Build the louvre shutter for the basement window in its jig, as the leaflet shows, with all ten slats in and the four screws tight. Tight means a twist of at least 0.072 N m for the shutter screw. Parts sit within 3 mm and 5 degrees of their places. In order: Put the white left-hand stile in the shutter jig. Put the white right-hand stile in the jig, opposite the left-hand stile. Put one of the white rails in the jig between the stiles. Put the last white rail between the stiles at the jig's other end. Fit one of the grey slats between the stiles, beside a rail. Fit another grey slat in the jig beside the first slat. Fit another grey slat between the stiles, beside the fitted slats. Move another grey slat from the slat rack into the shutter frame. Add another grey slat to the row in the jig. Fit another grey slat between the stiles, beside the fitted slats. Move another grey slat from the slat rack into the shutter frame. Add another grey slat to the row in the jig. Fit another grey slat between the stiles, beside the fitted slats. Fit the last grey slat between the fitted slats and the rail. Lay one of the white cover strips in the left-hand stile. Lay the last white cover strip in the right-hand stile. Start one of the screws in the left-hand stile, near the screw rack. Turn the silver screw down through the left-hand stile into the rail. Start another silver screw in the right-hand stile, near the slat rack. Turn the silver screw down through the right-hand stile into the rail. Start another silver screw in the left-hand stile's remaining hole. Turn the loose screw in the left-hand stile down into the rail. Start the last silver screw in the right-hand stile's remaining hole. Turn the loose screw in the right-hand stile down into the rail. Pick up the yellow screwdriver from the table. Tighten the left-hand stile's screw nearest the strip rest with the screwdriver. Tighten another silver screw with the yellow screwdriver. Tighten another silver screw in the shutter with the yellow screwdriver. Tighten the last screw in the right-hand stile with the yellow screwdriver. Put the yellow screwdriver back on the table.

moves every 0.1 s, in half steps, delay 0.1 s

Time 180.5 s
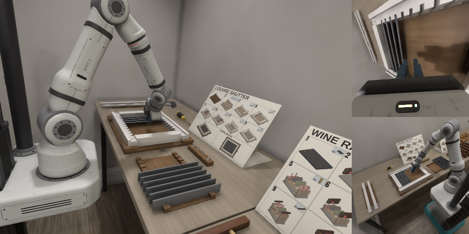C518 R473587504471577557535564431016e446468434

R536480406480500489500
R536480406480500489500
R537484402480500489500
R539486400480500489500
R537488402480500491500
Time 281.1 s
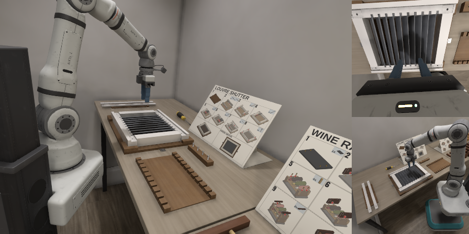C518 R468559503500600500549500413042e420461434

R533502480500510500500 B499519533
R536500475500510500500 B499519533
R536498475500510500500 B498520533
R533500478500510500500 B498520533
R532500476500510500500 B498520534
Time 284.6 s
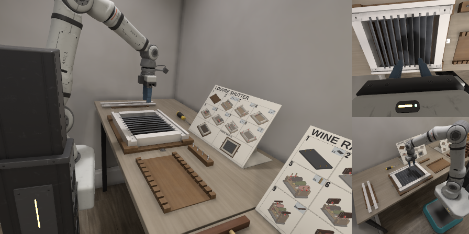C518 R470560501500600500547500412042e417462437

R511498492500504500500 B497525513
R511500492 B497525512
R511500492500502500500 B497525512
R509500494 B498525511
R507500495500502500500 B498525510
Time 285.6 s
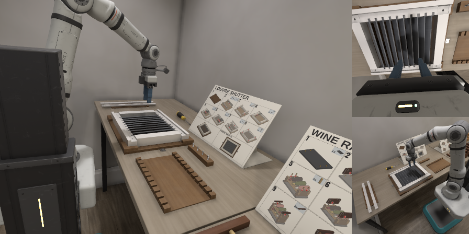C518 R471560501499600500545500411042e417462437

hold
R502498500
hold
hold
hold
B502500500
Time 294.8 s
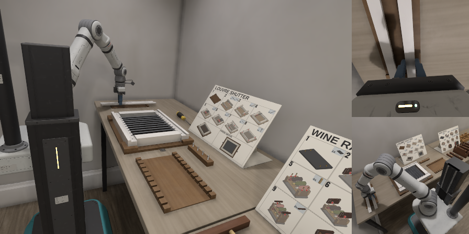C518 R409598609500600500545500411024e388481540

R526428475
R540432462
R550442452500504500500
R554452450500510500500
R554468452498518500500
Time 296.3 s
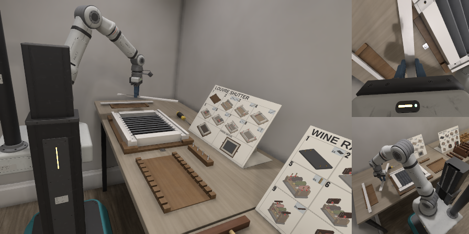C518 R444575579499600501488501401024e397469515

R554496460500538498500
R556496459498538498500
R554498460498536500500
R553498458500536500500
R553498458500538500500
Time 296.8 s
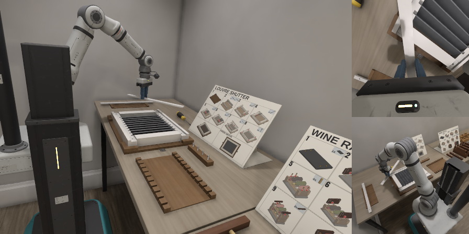C518 R458574568499600500455500411024e402469511

R555496457500538498500
R556498459500536498500
R556498459500536498500
R554498460500538500500
R554500460498536500500
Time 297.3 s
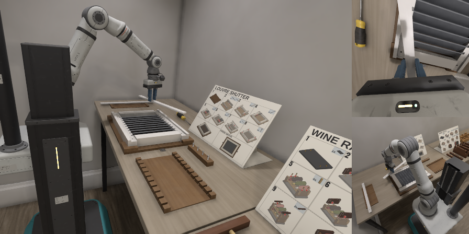C518 R472574557500600501428500430024e408470508

R551504458498534500500
R547522459500528500500
R544538464500520498500
R535552469500512498500
R528552475
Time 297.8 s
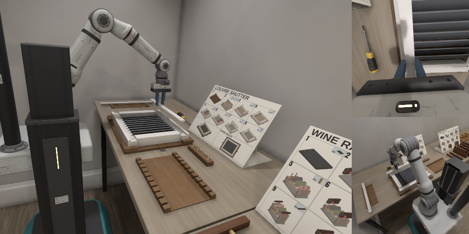C518 R484578547500600500412500453024e415473506

R519546480
R514534485
R507518493
R502506498
hold
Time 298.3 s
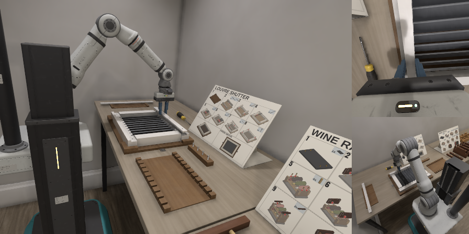C518 R489588542500600500411500455024e422477506

hold
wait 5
R498502500
R498504498
R498506498
R498506498
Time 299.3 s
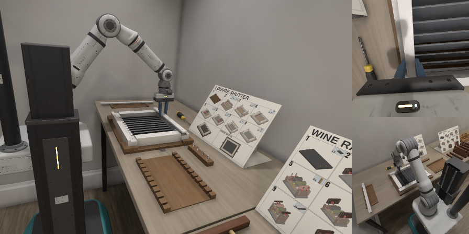C518 R489589542500600500411500454024e422477506

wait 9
R500500500
R502502500500502498500
hold
R500502500
R500504500
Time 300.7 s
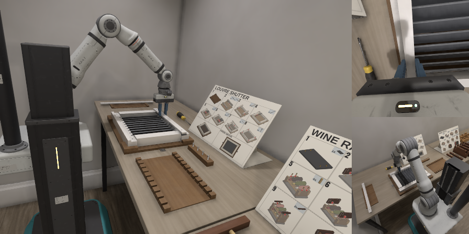C518 R489590542501600500411501455024e422477506

hold
R500504500
hold
R500504500
R500506500
R500500500
hold
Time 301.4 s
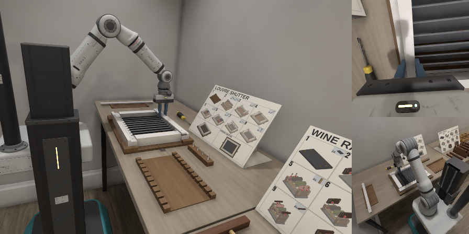C518 R489591542501600500411502455024e422477507

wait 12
R500502500
hold
hold
hold
R500504500
hold
hold
R500506500
hold
R500500500
hold
hold
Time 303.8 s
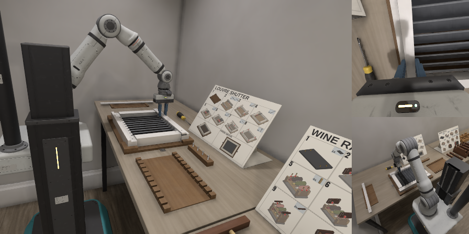C518 R489590542501600500411501455024e422477506

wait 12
R498500498
hold
hold
R500502500
hold
hold
hold
R500504500
hold
hold
hold
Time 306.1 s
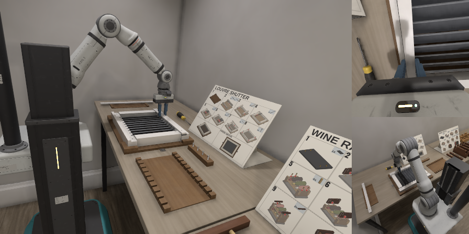C518 R488591542501600500411501455024e422477506

R500504502
R502504502
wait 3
R505506503
hold
R500502500
hold
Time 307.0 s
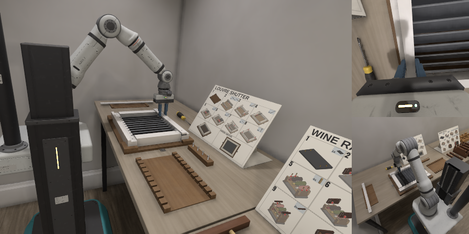C518 R489590542501600500411501455024e422477507

hold
hold
hold
hold
R500504500
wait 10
R500500500
R500500502
hold
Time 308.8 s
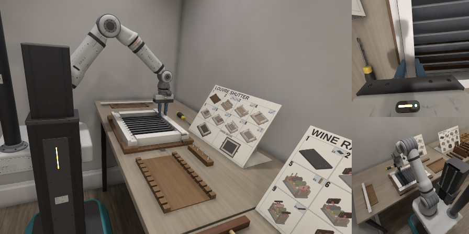C518 R488590542501600500411501455024e422477506

hold
hold
hold
R502502500
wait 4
R500502500500500500514
R500502500500500500507
hold
hold
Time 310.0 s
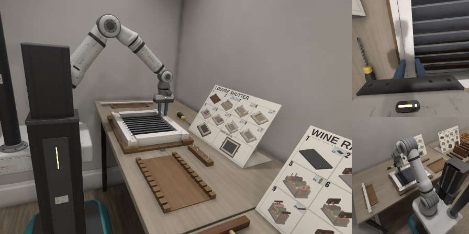C518 R488590542501600500411501455032e422477506

hold
hold
hold
hold
hold
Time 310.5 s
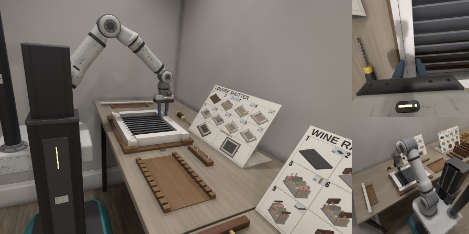C518 R489591542501600500411501455031e422477506

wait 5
R498486500
R498468500
R494446503
R487436508500500500509
R470436526
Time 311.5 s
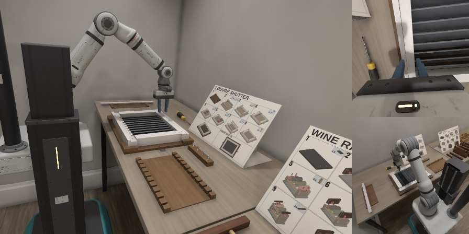C518 R488583542501600500411501455031e419475505

R455444541
R444454553500496502500
R439464556500494502500
R439474556500488500500
R441484553500482500500
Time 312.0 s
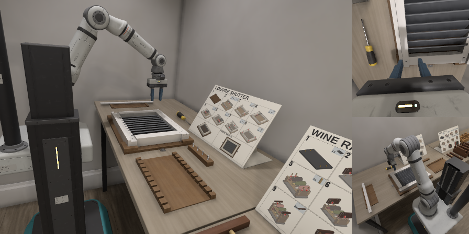C518 R475570554501600501412501453040e409470506

R442494551500474500500
R444502549500468502500
R444506549500464500500
R444508549500462500500
R444508549500462500500
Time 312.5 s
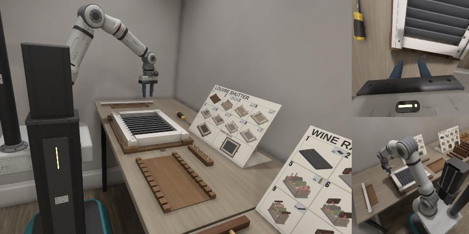C518 R461570567501600500428501431040e402468509

R444508549500464502500
R444508549500464502500
R444508549502464500500
R444508549502462500500
R444506549500462500500
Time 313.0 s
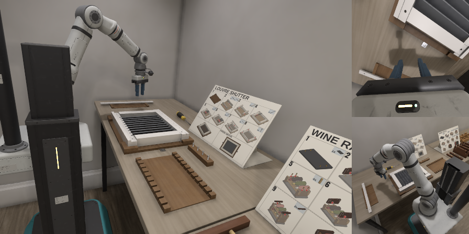C518 R447572580501600501454502411040e398469514

R446506550500464500500
R446508548500464500500
R445508546500464502500
R445508546500462502500
R446508548500462500500
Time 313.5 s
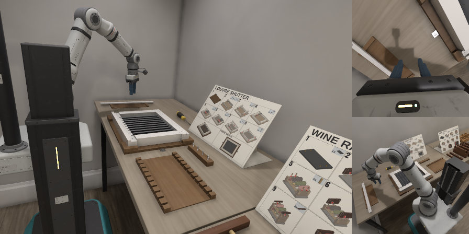C518 R433574593501600501486501401040e394470520

R444506549500464500500
R444506549500464500500
R444508549500464500500
R444508549502464500500
R444508549502464502500
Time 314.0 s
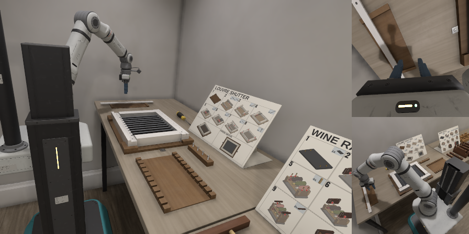C518 R419576606501600501519501402040e390473528

R447516546500466502500
R451526545500472500500
R456544540500480500500
R463556533500486500500
R472562527
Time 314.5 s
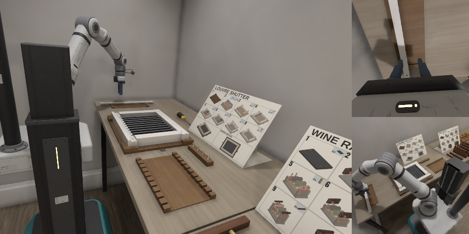C518 R406583617500600501543501410040e386478537

R478560524
R485548517
R490536510
R495518505502498502500
hold
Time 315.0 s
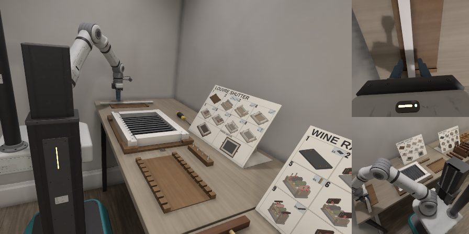C518 R402595622500600501544501410040e385485546

R500500500500500500500
hold
hold
hold
hold
hold
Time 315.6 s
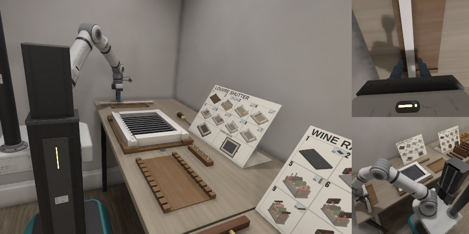C518 R402596622500600501545501411040e385486546

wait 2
R500502500500500500494
R500504500
R500510500
R502512500
R502514500
R502512500
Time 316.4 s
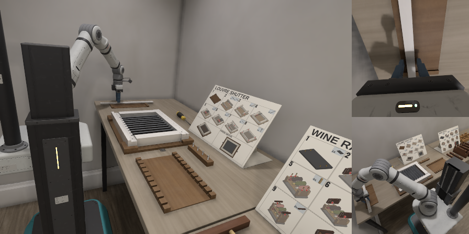C518 R402598622500600501545501411034e385486547

R500510498
R500508498
hold
hold
hold
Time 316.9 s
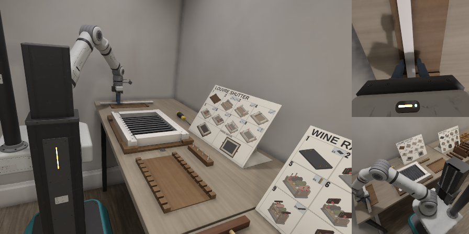C518 R402600622500600501545501411034e386487548

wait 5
R500500500498500500466
hold
R500500500500500500500
hold
hold
hold
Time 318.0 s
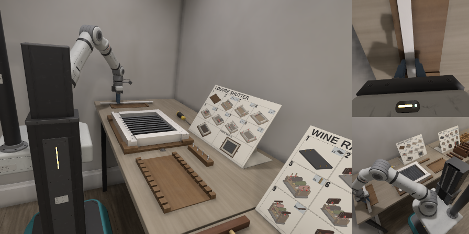C518 R402600622500600501545501411024e386488548

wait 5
R500484500
R502464498
R503442493
R505432485
R510428468
R517432448
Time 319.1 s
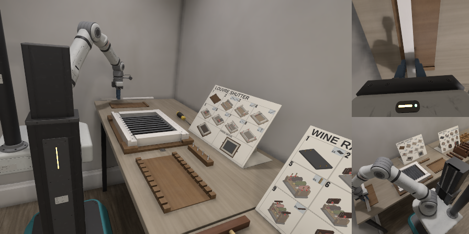C518 R402590621500600501545501411024e385483543

R523440435500506500500
R524450429498512500500
R521466427498520500500
R522482429500526500500
R522492431500532500500
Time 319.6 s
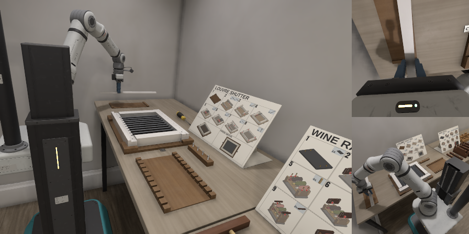C518 R407577606500600501540501408024e385472527

R522494431498536500500
R522496433498538498500
R524496431500538498500
R522498431500538500500
R522498431500538500500
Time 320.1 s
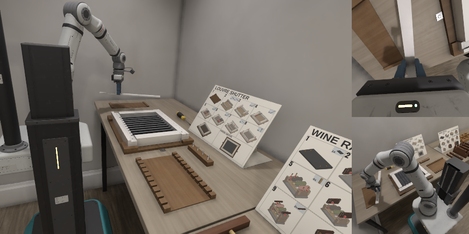C518 R413575586500600501507501400024e384466514

R522498431498538500500
R522496429498538500500
R522496429500538500500
R524496429500538498500
R524496431498538498500
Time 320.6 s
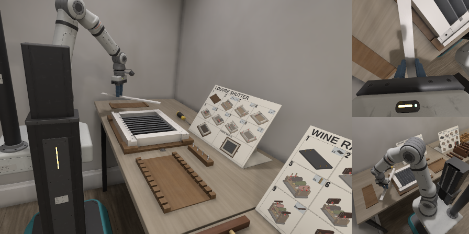C518 R418574568500600501472501404024e382462501

R522496431498538500500
R522498431500538500500
R522498429500538500500
R522498431498536498500
R522498431498536498500
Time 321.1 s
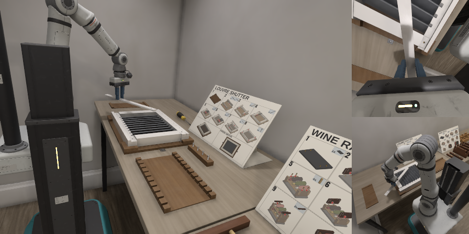C518 R423574550500600501441501419024e379460490

R522496431500538500500
R522496431500538500500
R522502431498536500500
R522510433498532498500
R520524433498526498500
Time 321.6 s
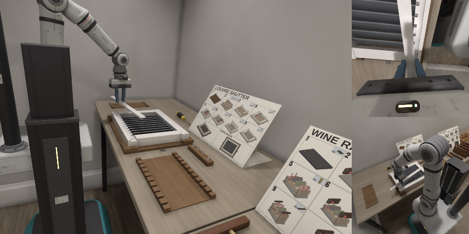C518 R428573532500600501418500443024e374459482

R517538438498518498500
R515550448500510500500
R511554459500504500500
R508544468
R506532477
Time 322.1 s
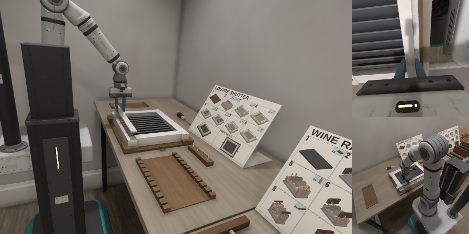C518 R432582519500600501410500456024e377459483

R502516487
hold
R500500500
hold
hold
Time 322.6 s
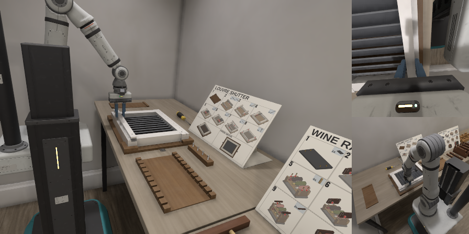C518 R433588515500600500410501456024e380459484

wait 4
R500500500
R502502500
R502504500
R502504500
hold
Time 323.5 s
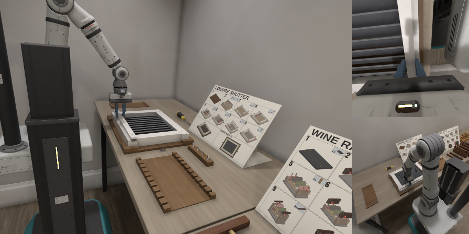C518 R433589515500600500410500456024e381459485

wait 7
R500500500
R500502500
R500504500500498500500
R500504500
R500504500
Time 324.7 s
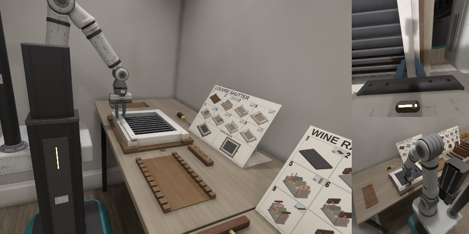C518 R434589515500600500411500455024e381459485

hold
R500504500
R500504500
hold
hold
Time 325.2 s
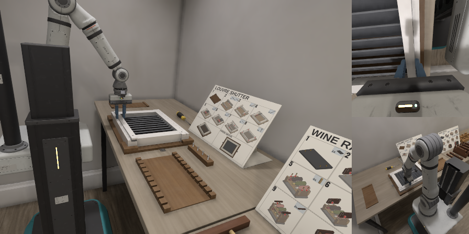C518 R434590515501600500411500455024e382459486

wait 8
R498502500
hold
hold
R498500498
hold
hold
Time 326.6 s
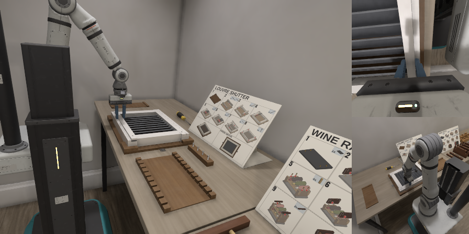C518 R433590515500600500411501455024e382459486

R498500500500500500500
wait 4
R498500500500500500515
R498500500500500500507
hold
hold
hold
